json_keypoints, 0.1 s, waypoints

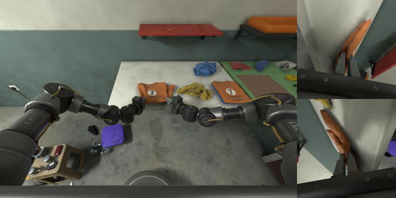R 613 -136 834, 82 41 -40, -44 0 -90, 7. L 611 29 833, 83 -40 -40, 44 1 90, 8. Base. Head 0 49. Camera 128 0 1393, 66 0 -75, 0 -100 0
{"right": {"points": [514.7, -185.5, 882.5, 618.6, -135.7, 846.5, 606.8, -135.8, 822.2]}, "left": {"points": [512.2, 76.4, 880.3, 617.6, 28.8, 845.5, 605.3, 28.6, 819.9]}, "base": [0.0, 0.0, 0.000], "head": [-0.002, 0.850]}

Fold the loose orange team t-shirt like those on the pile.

{"right": {"points": [515.6, -185.4, 883.1, 619.3, -135.7, 846.5, 608.1, -135.8, 823.6]}, "left": {"points": [512.8, 76.2, 880.4, 618.0, 28.6, 845.3, 606.4, 28.4, 821.0]}, "base": [-0.1, 0.0, 0.000], "head": [-0.005, 0.849]}
